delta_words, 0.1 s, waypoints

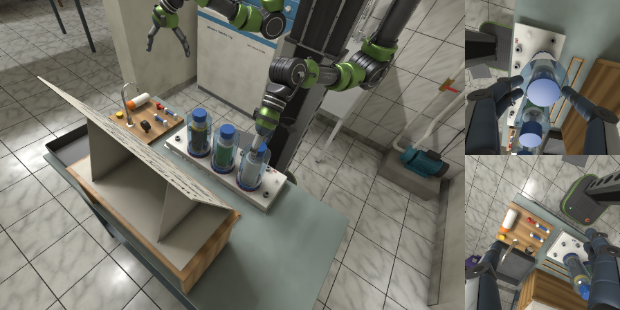R -196 445 888, 0 100 0, 100 0 1, 126, tips 0 -75 145, 12 74 146, -12 74 146. L 146 519 485, 0 100 1, -46 1 -89, 60, tips 0 39 145, 12 -38 147, -12 -38 147. Base. Camera 750, 9 76 65, 99 -12 0

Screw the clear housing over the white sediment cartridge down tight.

R right 0t500500500i500499500m500499500 L left 1 up 1 ccw 27 open 1t500501500i500500500m500500500 B500500500
